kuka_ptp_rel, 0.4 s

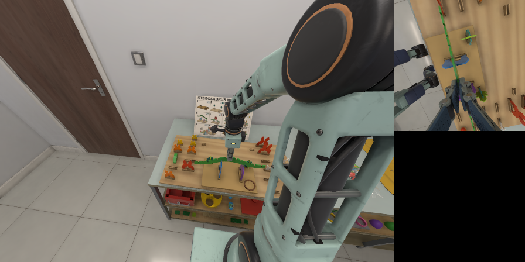R joints -8 15 0 123 -8 43 -75, 412 30 193, 0 -9 -100, 100 -1 1, 3. Torso joints 353. Base. Camera 2 145 735, 73 9 -68, 12 -99 0

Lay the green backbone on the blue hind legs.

PTP_REL {A1 -0.05, A2 0.92, A3 -0.01, A4 0.42, A5 -0.20, A6 -1.33, A7 0.30}
GRIP(0.0)
